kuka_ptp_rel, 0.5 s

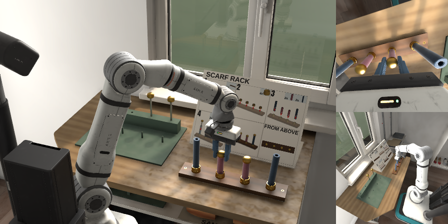R joints 44 15 108 0 58 -33, 398 -327 110, 0 0 -100, 18 98 0, 31. Torso joints 331. Base. Camera -860 -609 1038, 81 31 -51, 35 -94 -1

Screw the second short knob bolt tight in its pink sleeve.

PTP_REL {A1 -0.02, A2 0.06, A3 -0.01, A4 -0.04, A5 -0.04, A6 1.03}
GRIP(24.7)
